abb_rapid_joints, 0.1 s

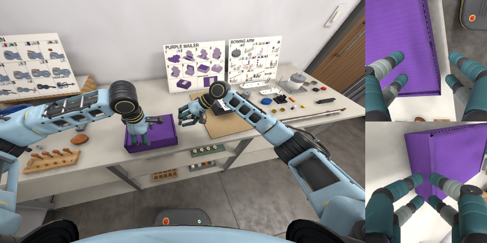R joints 57 28 -56 89 88 -76 -48, 506 2 104, -3 64 -77, -8 76 64, 5, tips 18 -11 131, 19 11 131, -19 10 131, -19 -10 131. L joints 79 51 -78 125 79 -95 71, 413 155 123, 13 0 -99, -99 2 -13, 58, tips 18 37 131, 19 -37 131, -19 -35 131, -19 37 131. Torso joints 702. Base. Head 0 50. Camera 133 2 547, 64 0 -77, 0 -100 0
T_ROB_R: MoveAbsJ [56.7,28.0,-55.7,88.6,87.5,-75.5,-47.9], vmax, fine, tool0;
T_ROB_R: g_MoveTo 5.3;
T_ROB_R: Set_thumb [18.3,-10.5,131.0];
T_ROB_R: Set_index [18.6,10.9,131.0];
T_ROB_R: Set_middle [-18.6,10.3,131.3];
T_ROB_R: Set_ring [-18.6,-10.5,131.0];
T_ROB_L: MoveAbsJ [79.3,51.2,-78.2,124.5,78.9,-94.5,70.6], vmax, fine, tool0;
T_ROB_L: g_MoveTo 57.7;
T_ROB_L: Set_thumb [18.4,37.1,131.3];
T_ROB_L: Set_index [18.6,-36.8,131.4];
T_ROB_L: Set_middle [-18.6,-34.9,131.4];
T_ROB_L: Set_ring [-18.6,36.9,130.9];
Set_torso [702.1];
Set_base [0.0,0.0,0.0];
Set_head [-0.1,50.0];

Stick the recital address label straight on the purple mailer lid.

T_ROB_R: MoveAbsJ [48.6,44.4,-50.3,106.7,78.7,-63.7,-30.1], vmax, fine, tool0;
T_ROB_R: g_MoveTo 13.3;
T_ROB_R: Set_thumb [18.3,-15.3,131.2];
T_ROB_R: Set_index [18.6,15.0,131.1];
T_ROB_R: Set_middle [-18.6,16.0,131.3];
T_ROB_R: Set_ring [-18.6,-15.2,131.0];
T_ROB_L: MoveAbsJ [80.1,55.2,-76.1,125.6,84.2,-94.5,47.1], vmax, fine, tool0;
T_ROB_L: g_MoveTo 55.9;
T_ROB_L: Set_thumb [18.4,36.9,131.3];
T_ROB_L: Set_index [18.6,-36.7,131.3];
T_ROB_L: Set_middle [-18.6,-35.8,131.3];
T_ROB_L: Set_ring [-18.6,36.3,131.4];
Set_base [-0.1,0.0,0.0];
